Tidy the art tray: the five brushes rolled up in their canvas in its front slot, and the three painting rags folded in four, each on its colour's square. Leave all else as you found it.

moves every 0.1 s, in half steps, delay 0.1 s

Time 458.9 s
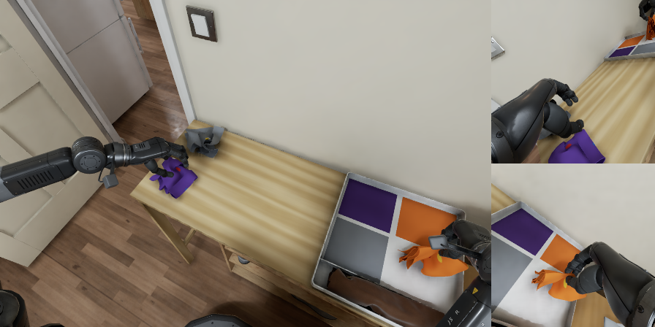C554 R610661301501600503545497589000t514537624i524550625m506551625r490543556l478542551e560656229 L444653358540591507423538449037t515479624i524428626m506427625r490459566l479461560e341609302

R523528541508500497500
R522526539508500497500
R522526537507500495500
R522524539509500495500
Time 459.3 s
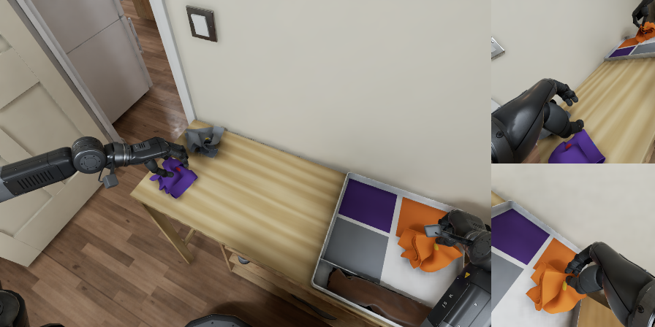C554 R615667310502600507545493589000t514537624i524550625m506551625r490543556l478542551e559654233 L444653358540591507423538449037t515479624i524428626m506427625r490459566l479461560e341609302

R524522538509500495500
R524522538511502494500
R524520538511502494500
R521518535511500494500
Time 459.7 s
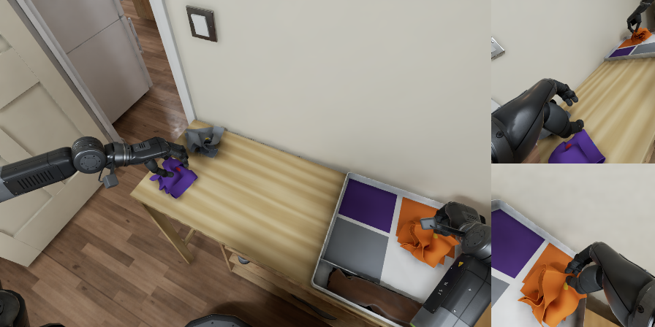C554 R620673319506599513545486588000t514537624i524550625m506551625r490543556l478542551e559652237 L444653358540591507423538449037t515479624i524428626m506427625r490459566l479461560e341609302

R520514533511500494500
R515514524507500495500
R510508516505500496500
R505502507
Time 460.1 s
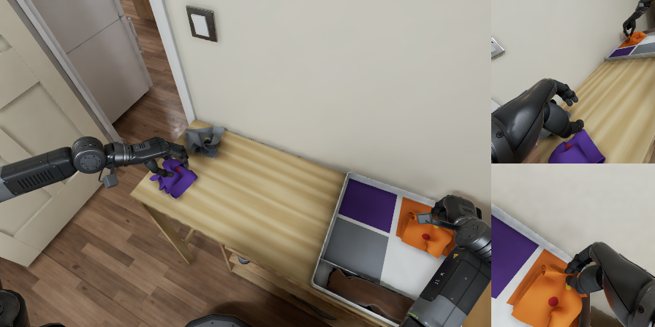C554 R625677327509598519544479587000t514537624i524550625m506551625r490543556l478542551e559649241 L444653358540591507423538449037t515479624i524428626m506427625r490459566l479461560e341609302

hold
hold
hold
R503502501502500499500
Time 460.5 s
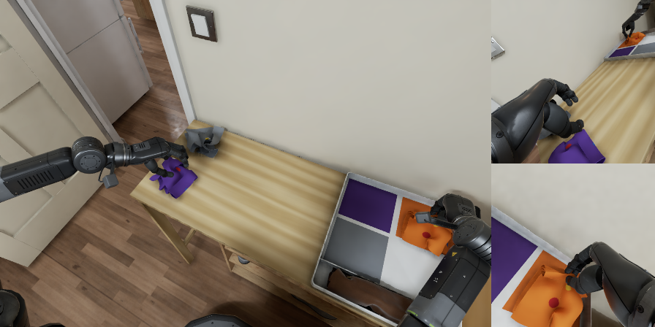C554 R625677328510597520544478587000t514537624i524550625m506551625r490543556l478542551e559648242 L444653358540591507423538449037t515479624i524428626m506427625r490459566l479461560e341609302

R505504507
R507506512504500499500
R508510516506500498500
R507514514
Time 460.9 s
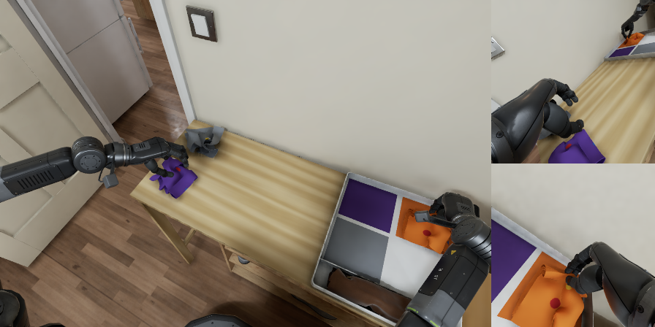C554 R626679331511597522544476587000t514537624i524550625m506551625r490543556l478542551e559647243 L444653358540591507423538449037t515479624i524428626m506427625r490459566l479461560e341609302

R507514514504500499500
R507514512504500499500
R505512509504500499500
R504510505
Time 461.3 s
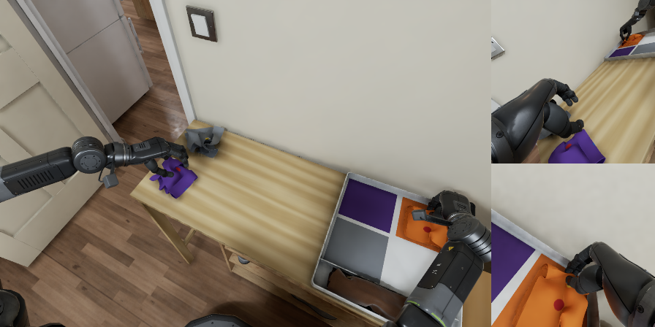C554 R628682334512596524543473586000t514537624i524551625m506551625r490543556l478542551e559643246 L444653358540591507423538449037t515479624i524428626m506427625r490459566l479461560e341609302

R503508503
R502504499502500499500
hold
hold
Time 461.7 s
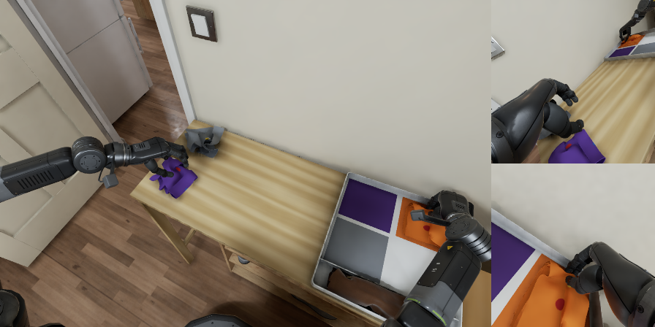C554 R628683335512596525543472586000t514537624i524551625m506551625r490543556l478542551e560642247 L444653358540591507423538449037t515479624i524428626m506427625r490459566l479461560e341609302

hold
R501498497
R501496497t501508497i499499499m500499498r500499502l500499501
R499496498500502500500t501500499i500507500m500507499r500499503l501498503
R499496498t501494500i500512500m500512500r500498508l501498507
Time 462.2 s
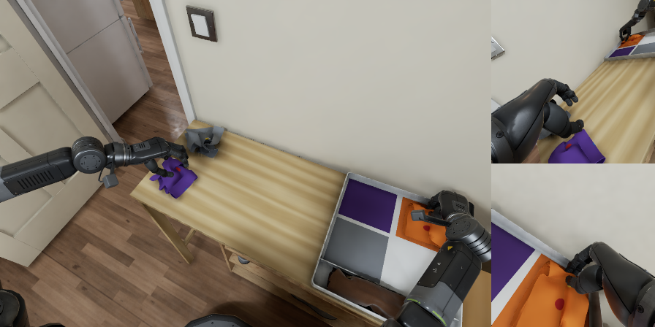C554 R628683335512596525543472586000t515537624i524552625m506552625r490542557l478541552e560642247 L444653358540591507423538449037t515479624i524428626m506427625r490459566l479461560e341609302

R500494500499500498500t500492500i500511500m500511500r500499505l500499504
Rt500493501m500507501
R501496497500500500500m500502500r500500502l500500502
Rt500499500
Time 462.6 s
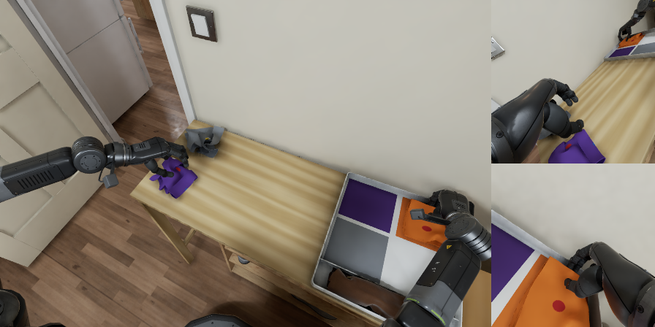C554 R628683335513596525544472586019t515530624i524564625m506564625r490541563l478540556e559642247 L444653358540591507423538449037t515479624i524428626m506427625r490459566l479461560e341609302

Rr500500502
R499496498r500500502l500500501
hold
R499498498r500499501
hold
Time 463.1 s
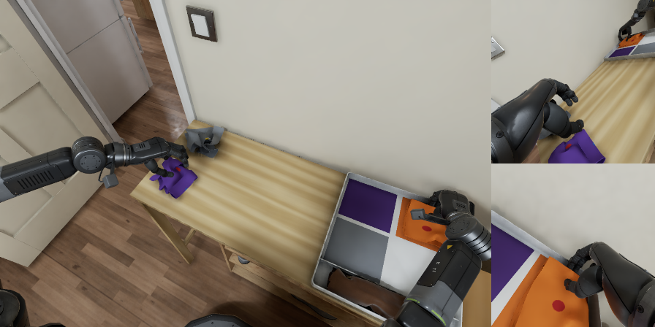C554 R628683335513596525544472586019t515530624i524564625m506564625r490541566l478540559e559642247 L444653358540591507423538449037t515479624i524428626m506427625r490459566l479461560e341609302

hold
hold
hold
R499496496
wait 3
